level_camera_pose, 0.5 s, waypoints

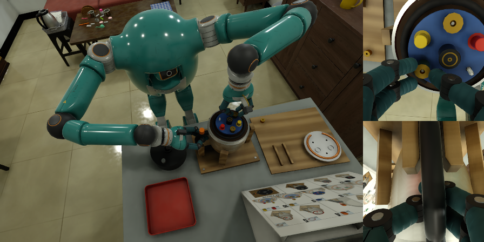R 15 653 322, 83 54 15, -18 0 98, 0, tips 0 8 140, 12 3 143, -12 1 143. L 127 555 375, 6 100 2, -98 6 -17, 11, tips 0 14 144, 12 -14 146, -12 -14 146. Base. Camera 784, -9 84 53, 99 11 0
R504663330583554515482500598000t500500500i500500500m500500500 L532639344506600502402506483011t500500500i500500500m500500500 B500500500

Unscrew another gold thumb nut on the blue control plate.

R503663330583554515482500598000t500524480i500480488m500478487 L532635344504600497427505568015t500502501m500498500
